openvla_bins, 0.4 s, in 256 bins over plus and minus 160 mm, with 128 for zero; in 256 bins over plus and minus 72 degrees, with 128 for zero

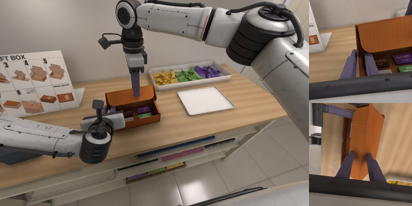R -81 -54 485, -6 71 70, -27 -69 68, 36. L -201 20 509, -23 -32 92, 97 -17 19, 20. Base. Camera 1326, 0 -71 -71

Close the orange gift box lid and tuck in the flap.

128 128 128 128 128 128 68 135 144 88 102 137 122 40 128 128 128
